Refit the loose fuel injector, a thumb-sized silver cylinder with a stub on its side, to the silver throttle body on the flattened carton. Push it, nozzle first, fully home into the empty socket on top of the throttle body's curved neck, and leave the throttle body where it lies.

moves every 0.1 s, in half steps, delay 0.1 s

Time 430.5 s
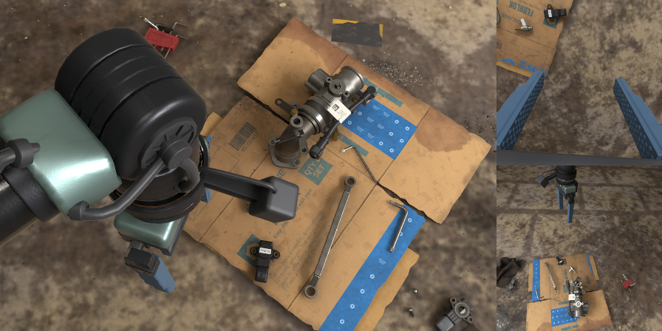C569 R488628279502600496467497406080e427557237

hold
R500504500
R500516500e500516500
R500532500e500534500
R500544500e500542500
R500550500e499544502
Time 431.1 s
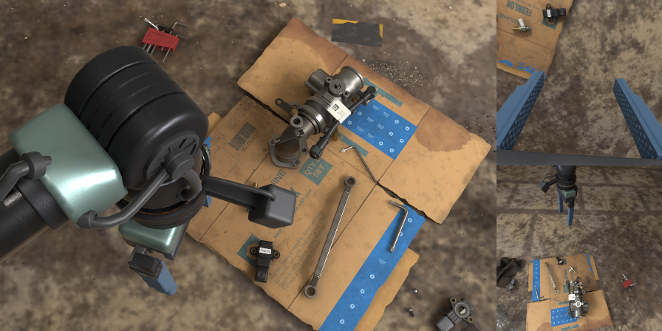C569 R488634279502600496467497406080e427561238

R500550500e499542502
R500542500e500540500
R500536500e500540500
R500536500e500540500
R500540500e500540500
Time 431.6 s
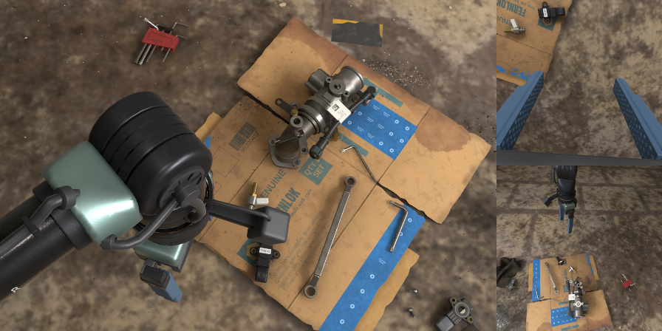C569 R489646279502600496467497406080e427573238

R500540500e500540500
R500536500e501538498
R500524500e501534496
R500510500
hold
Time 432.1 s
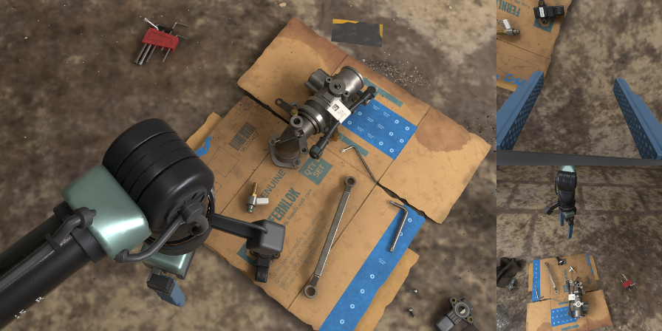C569 R488655279502600496467497406080e427584237

hold
hold
hold
R502506507500518500460
R507512513499540497460
R509514518499558497461
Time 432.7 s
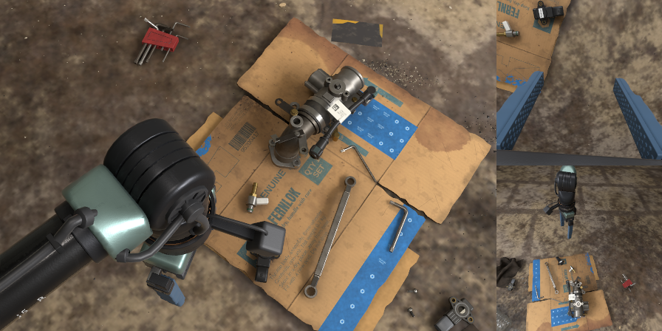C569 R489656280502600496457497410067e427586239

R512516523499572497500
R511518524499578497500
R512516523497578495500
R514516523497578495500
R513516525497580495500
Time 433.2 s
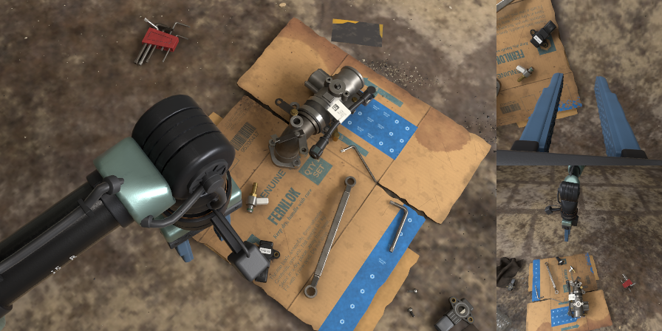C569 R492660286501600493409498459036e429597251

R513514525497580495500
R513514525498578493500
R513514525496578492500
R513514525496580492500
R513514525496580492500
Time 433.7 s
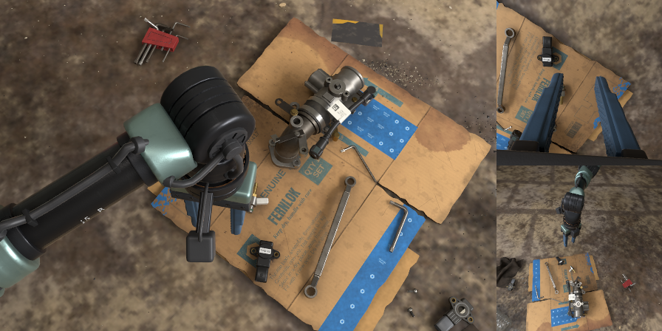C569 R495664293500600491404503526036e430603262

R511514524496578492500
R513514525497578491500
R513516525497578491500
R513516525497578491500
R514514523497580491500
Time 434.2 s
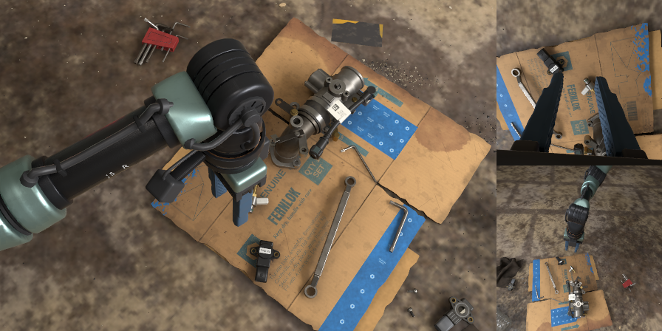C569 R499669300499599487456511589036e433608276

R514514523497580491500e518498524
R513516525495578488500e516498522
R514516523495578488500e516498524
R512518523495578488500e515496526
R512518523495578488500e516496524
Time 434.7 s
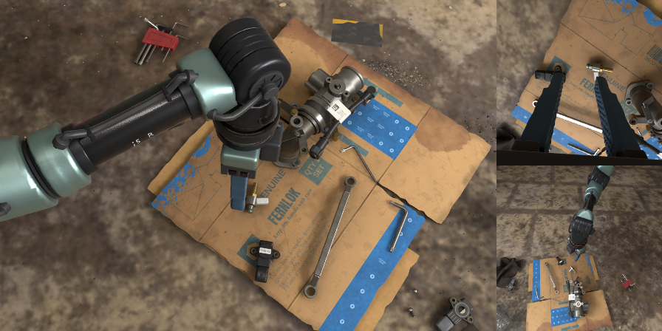C569 R502672306498599485523515596036e437607282

R512518523496578486500e516496524
R512520521496578486500
R511522518496580486500
R509524518496580486500
R507524517494578486500
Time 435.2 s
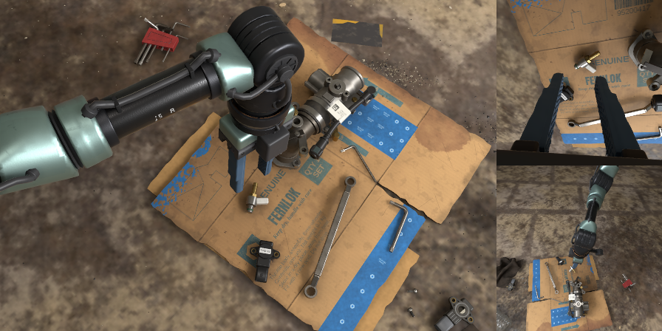C569 R506678312497598482585512552036e441605289

R507526513494576486500
R507528511496570486500
R505530506497554489500
R501528503498534493500
R502518501499516496500
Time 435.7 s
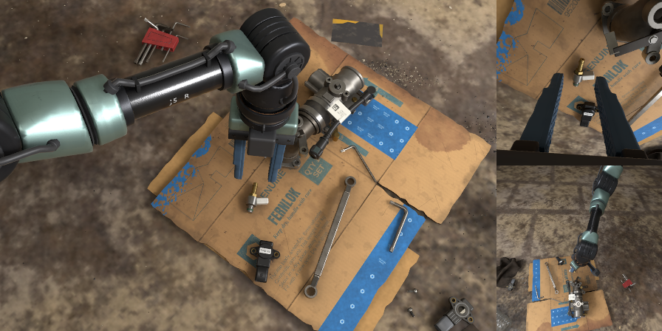C569 R507687315496598480599501485036e445603297

hold
R500500500500500500500
hold
R500502500
R499516497
R500530494
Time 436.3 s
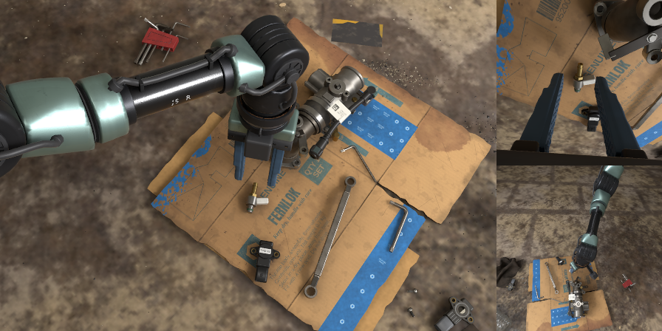C569 R507688316496598480598500480036e445603297

R500534494500502500500
R499532496
R501524498
R500516500
hold
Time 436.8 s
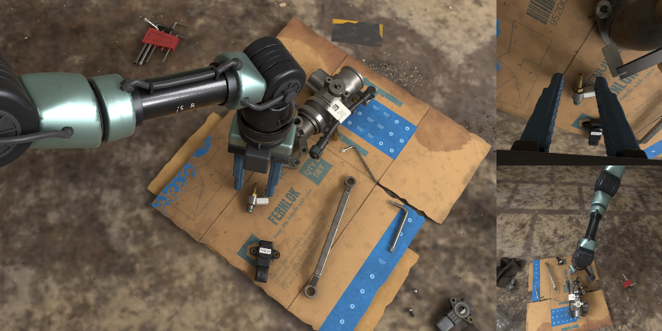C569 R507696314496598480598500480036e448601300

R500502500
R501500498500500500464
hold
R502500501
hold
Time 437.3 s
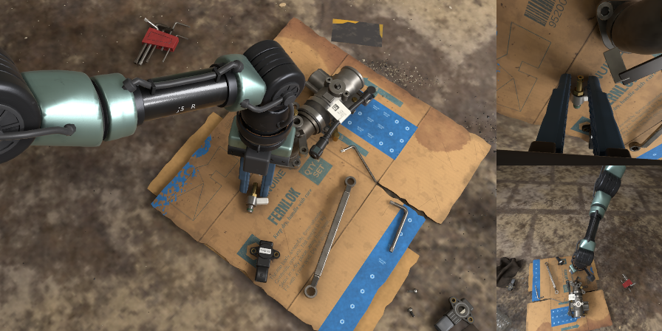C569 R507698314496598480598500480011e449600300

hold
hold
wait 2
R499482502504504493500
R501464503509508484500e443542453
R505456506518514474500
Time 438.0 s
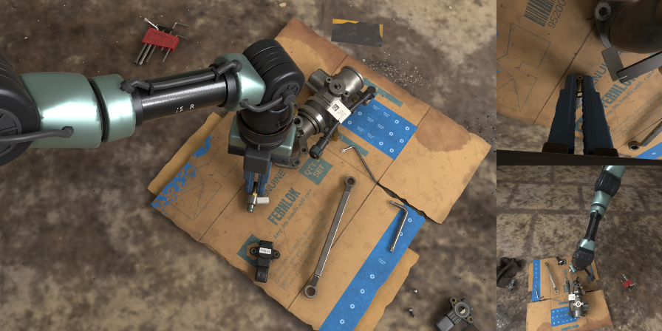C569 R507695315499598482597497477006e443605295

R507456511525520466500
R509454511530524463500
R512456514533524462500
R516458517534522465500
R517458520536522465500
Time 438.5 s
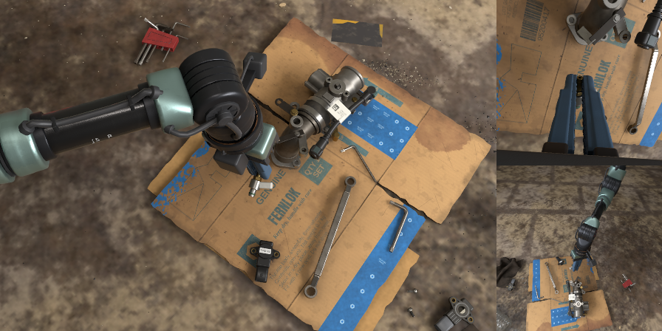C569 R509683317527596504588478458006e421614293

R520460523537522468500
R522462524539520468500
R523464528543516469500
R522468530544516472500
R524472531546514474500
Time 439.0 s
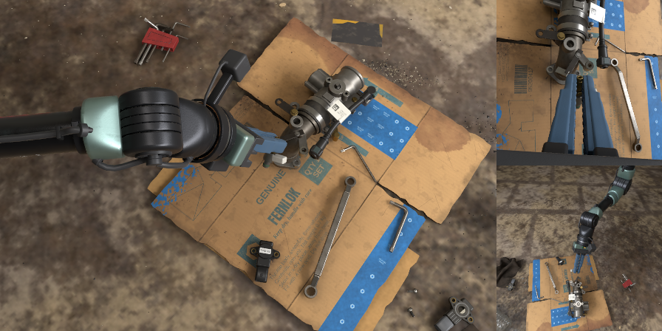C569 R516671325559574532568476430006e402616299

R525476533546512474500
R527482534545510476500
R527490534544508480500
R521502525534506485500
R513516519522504490500
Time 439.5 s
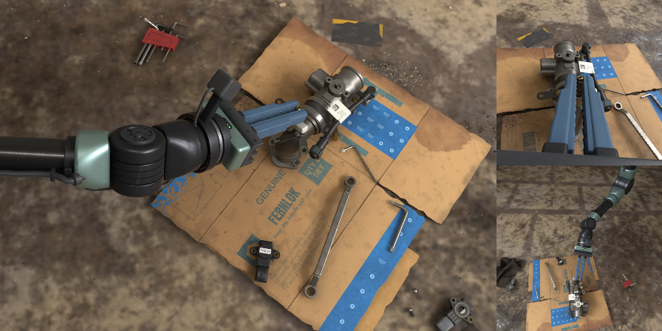C569 R522667333575545549557494418006e403616299

R508512509513502493500
R501504503
hold
hold
R499502502
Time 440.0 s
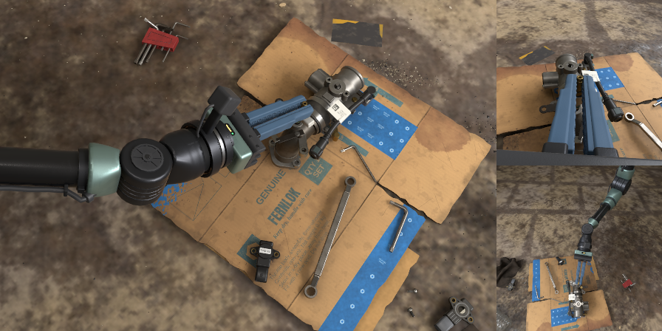C569 R524669335578535552555500417006e406616297

R499506502
R499508502
R499510502
R499510502
R501508503
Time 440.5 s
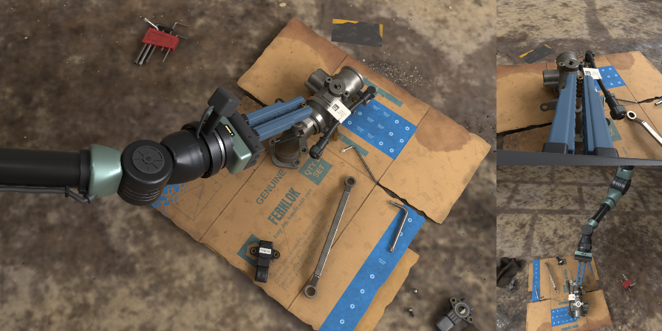C569 R524671336578535552555500417006e406616297

R501506503
R499504502504498495500
R498504499507498490500
R497506497507500490500
R497506497505502491500
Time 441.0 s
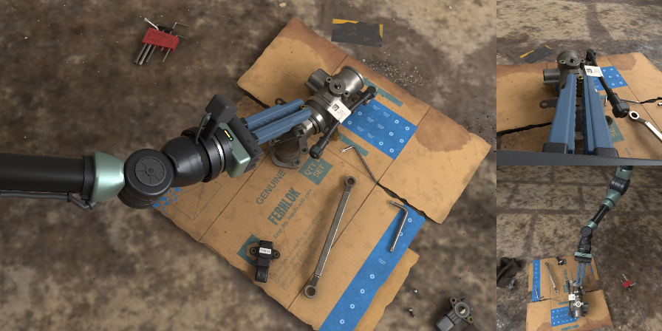C569 R524673336579531553556500417006e408616296

R497504497
hold
hold
R496510499499500504500
R495516496496500505500
R493524496496500507500
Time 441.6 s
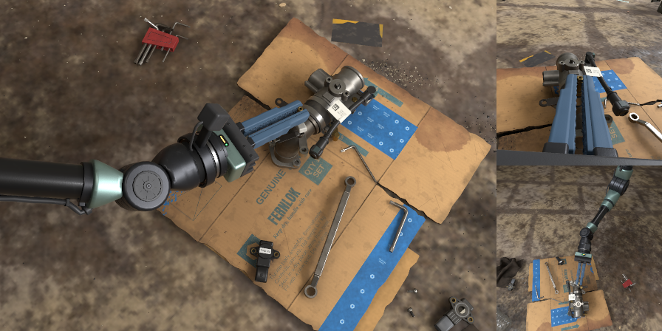C569 R523673336580526554556500417005e409616296

R491530495495500509500
R489532496496502507500
R489534496498502506500
R489534496499502504500
R489534495499502504500
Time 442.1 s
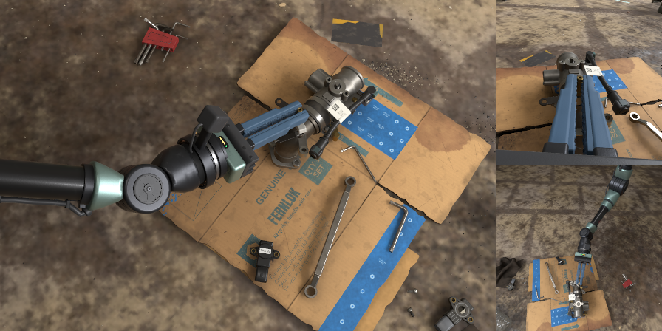C569 R523673335580525554556500417006e409616296

R489532495498502506500
hold
R489532495496502507500
hold
hold
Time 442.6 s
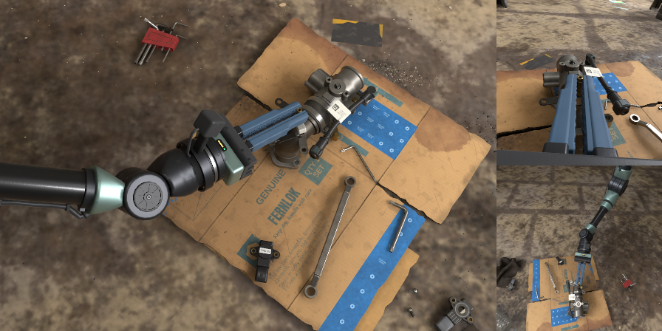C569 R523673335581522555556500417006e410616295

R493520496496502505500
R496508499499502502500
R499502497
R499496497500500500500
hold
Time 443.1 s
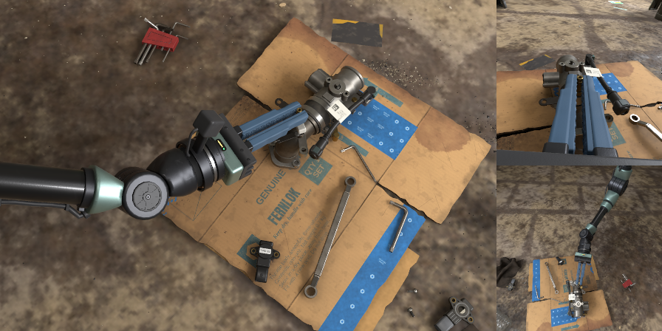C569 R523673335581521554555500417005e410616295

R500494500
hold
hold
R502498501
R502500501501500498527
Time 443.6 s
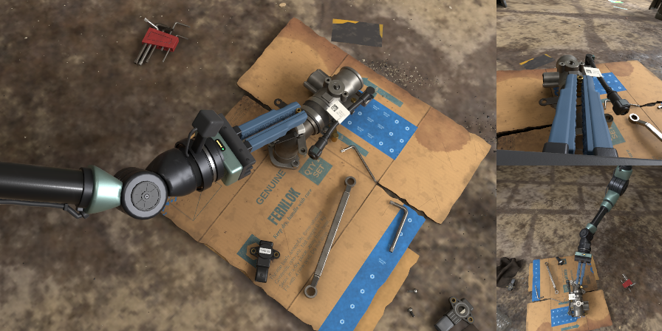C569 R523673335581522554556500417005e409616295

R500500500
hold
hold
R498500499
R489488495499500502500
